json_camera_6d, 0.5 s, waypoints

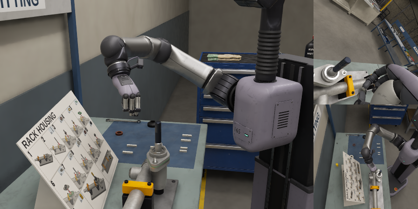R -68 32 920, 1 95 32, 45 28 -85, 3, tips 15 27 90, 15 48 91, 5 37 54, -8 36 48. Base. Camera 572, -1 -95 -31
{"arm": {"position": [-0.068, 0.032, 0.920], "rotation": [0.894, -0.148, 0.424, 0.449, 0.280, -0.849], "gripper": 0.003, "thumb": [0.015, 0.027, 0.090], "index": [0.015, 0.048, 0.091], "middle": [0.005, 0.037, 0.054], "ring": [-0.008, 0.036, 0.048]}, "base": [0.000, 0.000, 0.000]}

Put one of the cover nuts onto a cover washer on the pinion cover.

{"arm": {"position": [-0.008, 0.089, 0.882], "rotation": [0.631, -0.248, 0.735, 0.776, 0.194, -0.600], "gripper": 0.000, "thumb": [0.015, 0.031, 0.089], "index": [0.016, 0.046, 0.089], "middle": [0.005, 0.037, 0.054], "ring": [-0.008, 0.035, 0.049]}, "base": [0.000, 0.000, 0.000]}
